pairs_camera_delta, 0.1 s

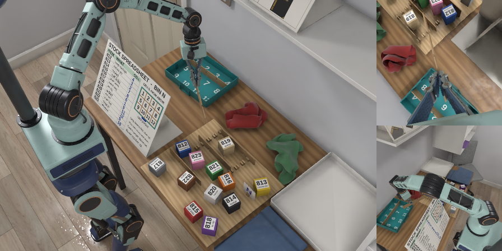R 33 -183 1764, 9 79 61, -98 16 -7, 2. Base. Camera 2251, -4 -60 -80

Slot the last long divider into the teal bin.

position x=-12 y=-34 z=+26 rotation rx=+0.0 ry=-5.6 rz=-7.0 grip=-2
